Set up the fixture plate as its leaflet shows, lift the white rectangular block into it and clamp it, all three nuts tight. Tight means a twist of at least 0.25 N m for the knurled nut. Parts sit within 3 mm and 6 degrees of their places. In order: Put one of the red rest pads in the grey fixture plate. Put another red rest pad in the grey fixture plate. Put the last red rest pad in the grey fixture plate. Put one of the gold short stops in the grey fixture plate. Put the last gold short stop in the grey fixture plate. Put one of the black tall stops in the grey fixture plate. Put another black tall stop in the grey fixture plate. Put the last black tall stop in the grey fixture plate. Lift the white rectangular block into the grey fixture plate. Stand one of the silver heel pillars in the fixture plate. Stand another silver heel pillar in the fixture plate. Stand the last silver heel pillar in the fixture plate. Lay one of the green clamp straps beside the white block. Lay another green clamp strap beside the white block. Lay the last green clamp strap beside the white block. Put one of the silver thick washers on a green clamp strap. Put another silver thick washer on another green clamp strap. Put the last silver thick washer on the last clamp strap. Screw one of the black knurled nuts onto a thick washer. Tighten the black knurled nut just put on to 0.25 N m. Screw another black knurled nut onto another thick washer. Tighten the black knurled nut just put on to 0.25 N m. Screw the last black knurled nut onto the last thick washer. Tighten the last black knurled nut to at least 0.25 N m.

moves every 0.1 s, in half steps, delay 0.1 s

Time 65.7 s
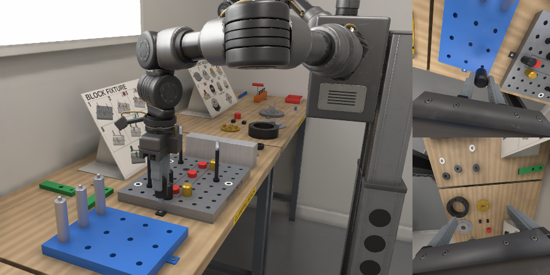C519 R522556646500600500403500524110e576475675 L477595446500600500530500595028e520512404

L513498630500508500500e434478570
L513498630502508499500e433480582
L515498630502508499500e435480590
L515500630500508500500
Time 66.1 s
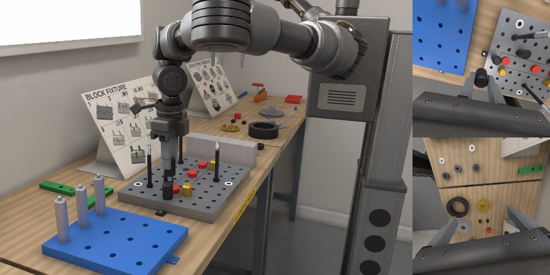C519 R522557646500600500403500524110e576475675 L480595473500600500536500593028e506506419

L515500630500508500500
L514498628502506501500
L514498628502506501500
L514500628500508500500e462492622
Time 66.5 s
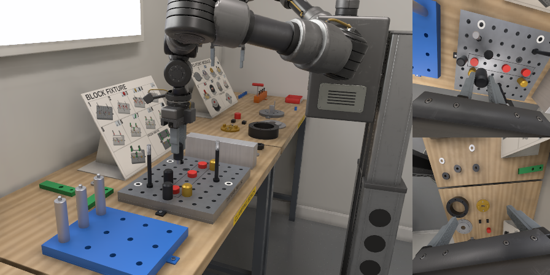C519 R522557647500600500403500524110e576475675 L483595500500600500540500591028e494504442

L515510626500508500500e469498624
L513524617502506501500e478514616
L509550591502506501500
L505568559
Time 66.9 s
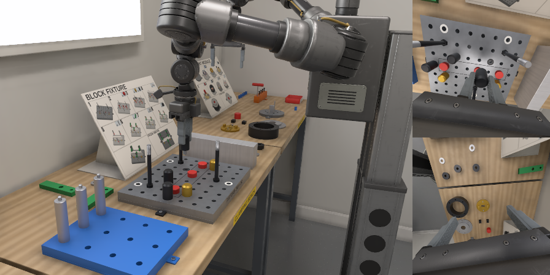C519 R522556647500600500403500524110e576474675 L486599527500600500545500589028e487504468

L504564524
L501540504
L501518498
L501504498
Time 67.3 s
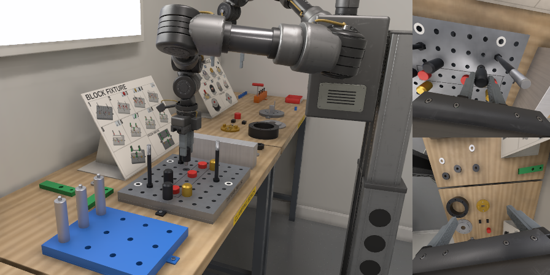C519 R521557646500600500403500524110e576474675 L486611532500600500546500589028e485514478

hold
hold
L500506500
L500516500
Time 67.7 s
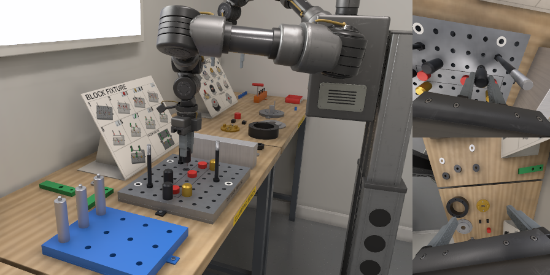C519 R522557647500600500403500524110e576474675 L486611532500600500546500589028e485514477

L500522500
L500522500
L500522500
L501518498
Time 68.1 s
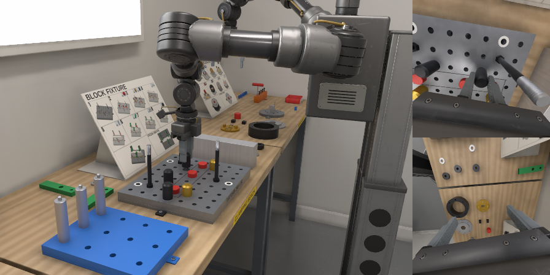C519 R522556647500600500403500524110e576474675 L486616532500600500546500589028e484518478

L501510498
hold
hold
L500500500500500500515
L500500500500500500512
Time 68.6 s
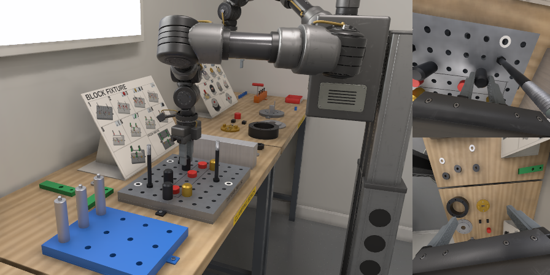C519 R522556647500600500403500524110e576474675 L486618532500600500546500589028e484520478

hold
hold
hold
hold
R499502496500504500466 L500492500
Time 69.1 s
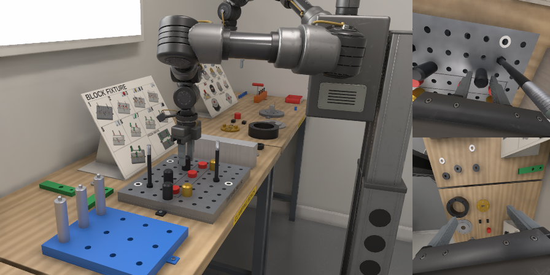C519 R522556647500600500403500524110e575474675 L486618532500600500546500589040e484520478

R495508486500510500500 L500478500
R489516472500520500500 L502452501
R481526456500532500500 L506424502e506440493
R476540436500546500500 L530420518
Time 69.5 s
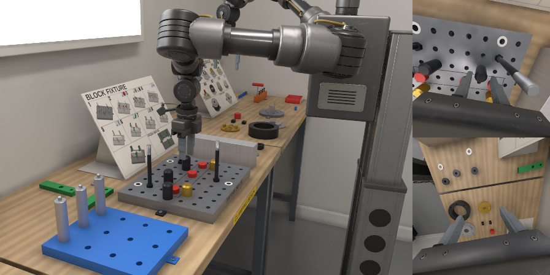C519 R520559642500600500406500534076e573475674 L487611532500600500546500589040e484516478

R469550420500558500500 L570446541499498498500
R464556410499564502500 L598472559499494498536
R462558409499568502500e417528445 L609488566498494499500
R462558407499570502500e419530437 L610494568500494500500e518486604
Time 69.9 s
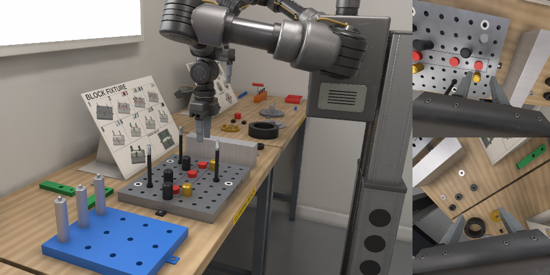C519 R513570625500600500430500571076e558480666 L502600541500600500544500590041e486507486

R463558405499570502500 L613494567e532472614
R463558404499570502500 L608494561500496500500e536476609
R461558403500570500500 L601496557501494498500e538490599
R461558403499570502500 L579496548e534498577
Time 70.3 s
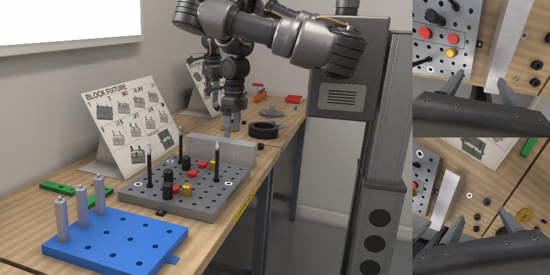C519 R505583604500600501475499597076e540488652 L526599555499600500540500591076e492503509

R461558405499568502500 L552498530500498500500
R465552414499562502500 L527498515500498500500
R472546426499554502500
R479532447499540502500
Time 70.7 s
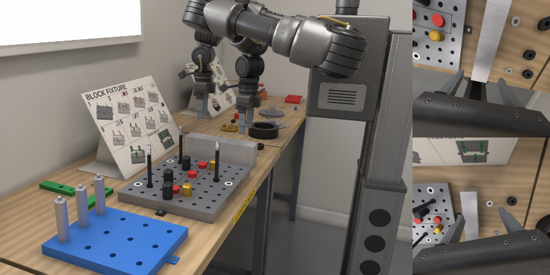C519 R497595585500600500523500597076e527499634 L536599561500600500538500592076e498503522

R486520465500524500500
R492510483500512500500
R497504495499506502500
hold
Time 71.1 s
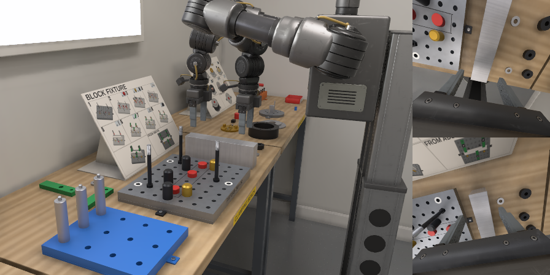C519 R494599579500600501539499592076e523505626 L536599561500600500539500592076e498503522

hold
hold
R500514500 L500514500
R500530500 L500530500
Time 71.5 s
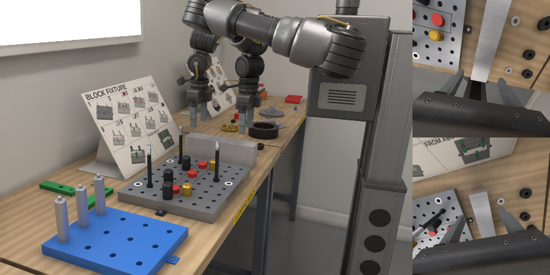C519 R494599579500600500539500592076e523505627 L536599561500600500539500592076e498503522

R502552501 L499552502
R501564502500498500500 L500566500
R501562502 L500562500
R500550500 L500550500
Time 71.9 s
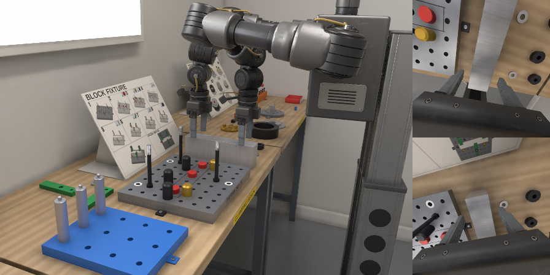C519 R495611579500600500538500592076e522512626 L536611561500600500539500592076e497512524

R501540498 L502540501
R500530500 L502530499
R502518501 L502518499
hold
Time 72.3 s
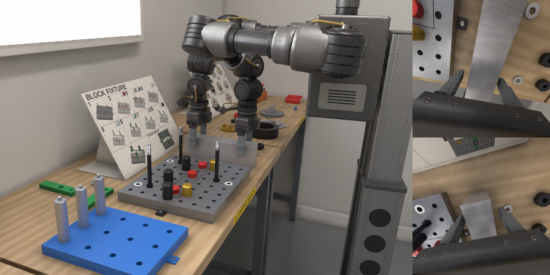C519 R495619579500600500538500592076e521519625 L536619561500600500539500592076e497520525

L500500500
R500498500500500500461 L500498500500500500461
hold
hold
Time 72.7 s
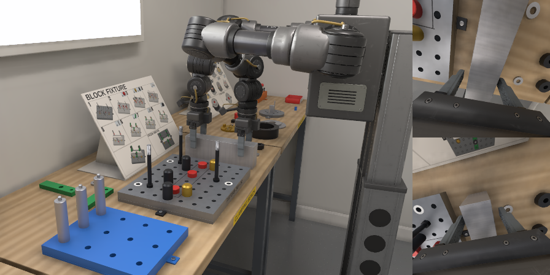C519 R495619579500600500538500592076e521520625 L536619561500600500539500592068e497520525

hold
hold
hold
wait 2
R501492502 L500492500
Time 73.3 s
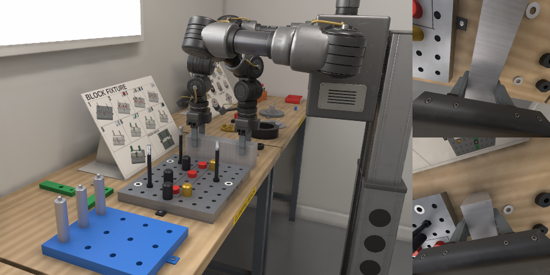C519 R494619579500600500538500592050e521520625 L536619561500600500539500592050e497520525

R501480502 L500480500
R501458502e503464503 L500458500
R502436499e504448499 L502438499
R505414497 L505416497
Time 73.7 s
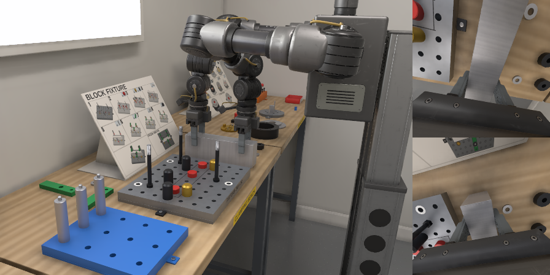C519 R494617579500600500539500592050e521517625 L535616562501600500539500592050e497518525

R505410497 L505412497
R502416501 L501418498e507436487
R502424501 L500426500e509442488
R500424500 L499424498500500500500e509438482
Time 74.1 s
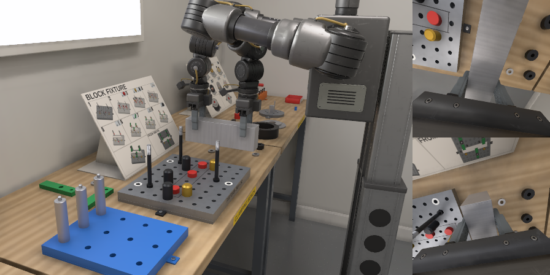C519 R495601579500600500539500592050e523506627 L536601561500600500539500592050e497505522

R500424500500504500500 L498424493500504500500e507440475
R499434498501514502500 L488436476501516502500e500446461
R494448498501526502500e510466494 L475450460501526502500e491458448
R493466496500530500500e507470489 L467468454500532500500e485474440
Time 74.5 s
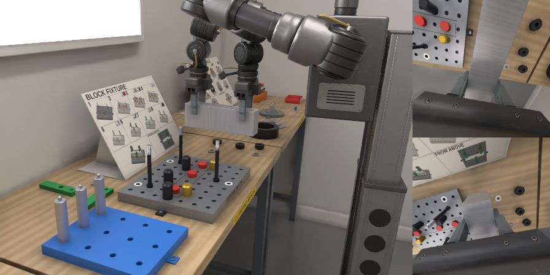C519 R494587579500600500544500590050e526497627 L534587560500600500544500590050e498494517

R490480497500532500500e504482491 L461480452500534500500e483484438
R495488497500532500500e500494492 L461488452500534500500e483494438
R499488496499532502500e500500494 L462490455500534500500e485494440
R502488494499532502500e498500493 L464490455499532502500e487494441
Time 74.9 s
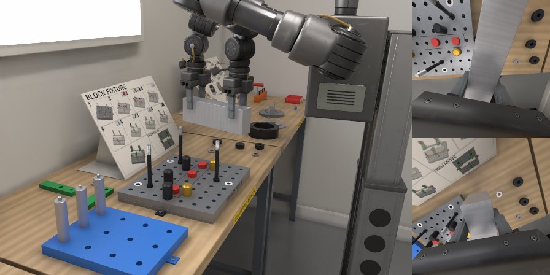C519 R492584579501600500565500576050e526494626 L525584550501600500566500575050e494491503

R503488490500532500500e499492487 L462490455500532500500e490496437
R503488488500532500500e500486484 L460490454500532500500e492494436
R504488486499532502500e500488485 L458490454502532501500e496494437
R505488483499534502500e499496487 L456490453500534500500e497496439
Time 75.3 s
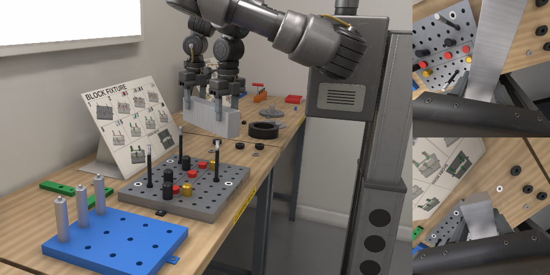C519 R491584577501600500583499556050e526494624 L516584540501600500583500556050e491492490

R507488481500532500500e497502487 L458488456500534500500e497500439
R510488478500532500500e496502484 L460488456500532500500e500500438
R510490476499532502500e499492479 L458490456502532501500e505498443
R510490470499532502500e501486473 L458490456501532502500e505498443
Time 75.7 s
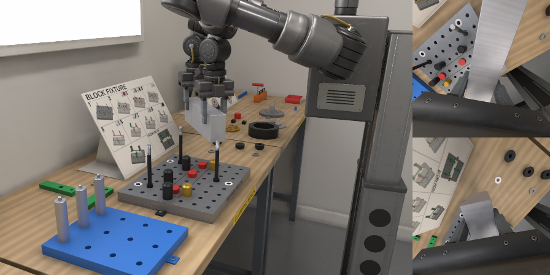C519 R492584573501600500595499532050e525495621 L506584531501600500595499532050e490492477

R511488466499532502500e499490471 L458488454500534500500e505500443
R513488460500532500500e496498470 L459488452500534500500e508498444
R514488456500532500500e495502465 L459490450500534500500e508498444
R515488450499532502500e496504462 L462490449500532500500e510498445
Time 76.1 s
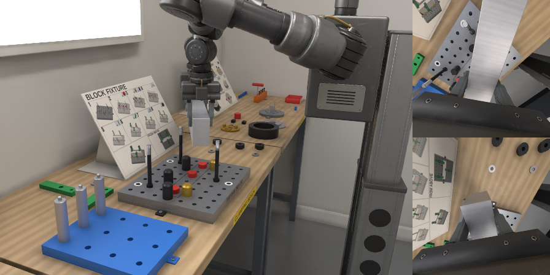C519 R493584565501600500600499507050e524494615 L496584521501600500600499506050e490493464

R517490442499534502500e498496452 L461488444499534502500e513498443
R518488432499532502500e501488440 L465488437499532502500e517500442
R518488422499532502500e502492430 L468488432500532500500e519500437
R522494417499528502500e502506428 L476494427500528500500e521504437
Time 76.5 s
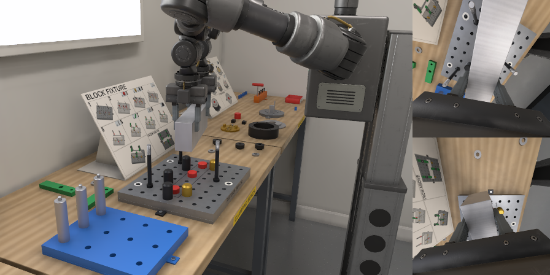C519 R495584553501600500598499480050e523495604 L486584509500600500598500480050e493494452

R521502419499524502500e502514428 L481504429500524500500e520508441
R516520446499514502500e499524450 L492522452500514500500e509518465
R508534477e496528476 L499534479498506501500e497524489
R507532498498500501500e496524493 L503530497e493520502
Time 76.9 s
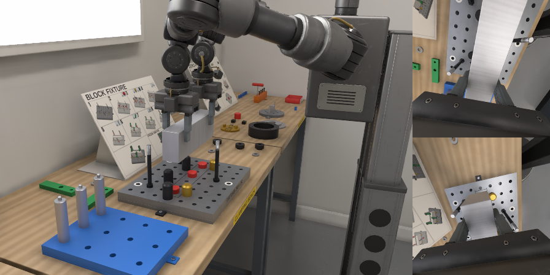C519 R498587536501600501593500463050e523499590 L481588495500600501593500462050e496497440

R504516507e496512499 L503514505e495512505
R507498506e500502500 L505498503e497502505
Re500496500 Le499494504
hold
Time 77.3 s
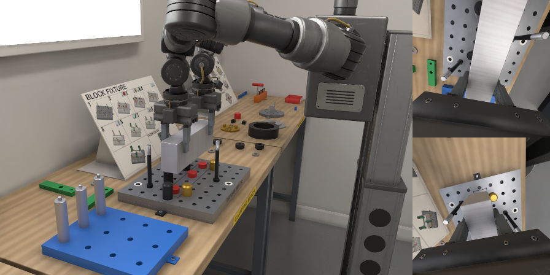C519 R498594536501600500593500462050e522503589 L481594495500600500592500462050e495501440

hold
R505498503 L504500501
R505510503 L504510501
R508516502 L506518500498500499500
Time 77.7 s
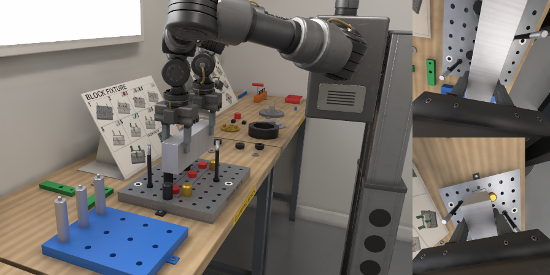C519 R499595536500600500593500462050e522504589 L482595494500600501592500462050e495502440

R506518500e497514497 L505518497e495514505
R506516500e499512498 L505518497e494512507
R506514502e499512498 L504514499e494510507
R505514503e498510499 L506514500e496510509
